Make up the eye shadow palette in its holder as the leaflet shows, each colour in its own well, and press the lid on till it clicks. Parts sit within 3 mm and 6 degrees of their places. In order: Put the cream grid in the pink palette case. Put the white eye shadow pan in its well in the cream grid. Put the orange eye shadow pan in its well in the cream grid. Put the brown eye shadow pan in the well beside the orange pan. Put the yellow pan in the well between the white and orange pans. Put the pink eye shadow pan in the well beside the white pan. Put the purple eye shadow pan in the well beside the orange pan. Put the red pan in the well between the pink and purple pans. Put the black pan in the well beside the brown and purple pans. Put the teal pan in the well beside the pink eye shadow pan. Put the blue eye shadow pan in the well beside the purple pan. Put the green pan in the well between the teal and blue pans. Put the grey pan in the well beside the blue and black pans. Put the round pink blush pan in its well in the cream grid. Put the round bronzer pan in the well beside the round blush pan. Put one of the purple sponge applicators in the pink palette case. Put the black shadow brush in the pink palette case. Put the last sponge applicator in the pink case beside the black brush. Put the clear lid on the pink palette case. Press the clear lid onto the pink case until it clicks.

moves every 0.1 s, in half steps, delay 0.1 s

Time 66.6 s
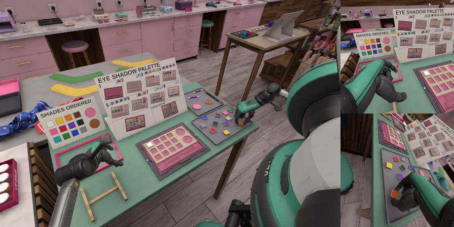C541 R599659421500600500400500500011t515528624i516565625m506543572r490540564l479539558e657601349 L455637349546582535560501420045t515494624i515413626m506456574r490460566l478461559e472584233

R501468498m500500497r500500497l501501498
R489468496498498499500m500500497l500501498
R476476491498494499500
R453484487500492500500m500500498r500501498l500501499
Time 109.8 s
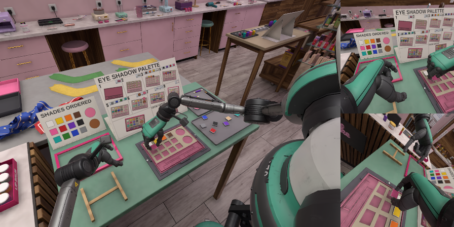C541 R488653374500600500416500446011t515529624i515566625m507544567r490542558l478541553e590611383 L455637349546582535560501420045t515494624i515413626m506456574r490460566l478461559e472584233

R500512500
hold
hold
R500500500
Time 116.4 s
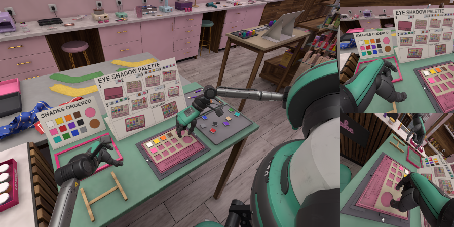C541 R525652392499600500410499456018t515523625i515571625m506543574r490540566l478540559e626598389 L455637349546582535560501420045t515494624i515413626m506456574r490460566l478461559e472584233

R586502544501506498500e565444491
R586504544501506498500e562466476
R588504545501506498500
R588502545499506497500
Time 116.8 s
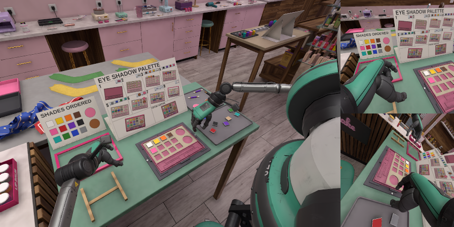C541 R543652401499600500408499460019t515523625i515571625m506543574r490540566l478540559e640587387 L455637349546582535560501420045t515494624i515413626m506456574r490460566l478461559e472584233

R590498545499506497500
R588498545
R582500542501504498500
R577504540501506498500t500499500
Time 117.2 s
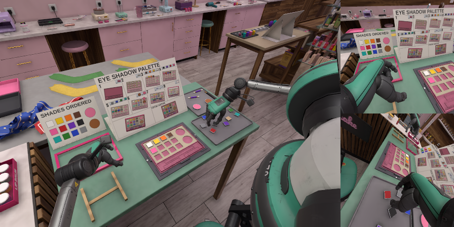C541 R561651410499600500407499463019t515523625i515571625m506543574r490540566l478540559e650588377 L455637349546582535560501420045t515494624i515413626m506456574r490460566l478461559e472584233

R571504534
R564504529499504497500
R553504523499504497500
R541508517e509498488
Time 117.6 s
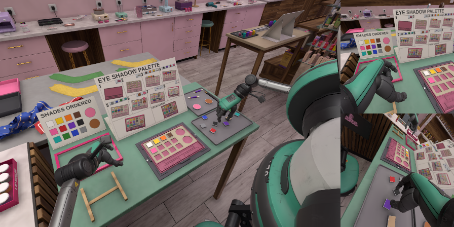C541 R575652417499600500406500467019t515523625i515571625m506543574r490540566l478540559e654590370 L455637349546582535560501420045t515494624i515413626m506456574r490460566l478461559e472584233

R526514509e504498495
R513522505e501500498
R506522502e498504499
R500516500500500500500e497504501
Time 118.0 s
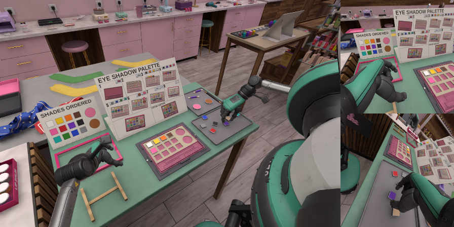C541 R580655419500600500405500468019t515523625i515571625m506543574r490540566l478540559e655590368 L455637349546582535560501420045t515494624i515413626m506456574r490460566l478461559e472584233

R500508500e500502500
hold
hold
hold
hold
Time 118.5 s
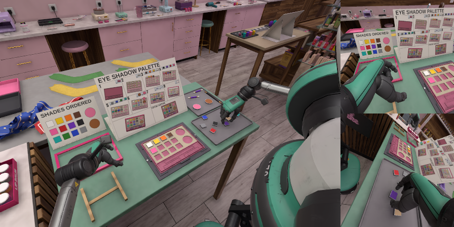C541 R580657419500600500405500468019t515523625i515571625m506543574r490540566l478540559e655591369 L455637349546582535560501420045t515494624i515413626m506456574r490460566l478461559e472584233

R498502499
R497502501
R497504503
R497506503500498500500
R497506501
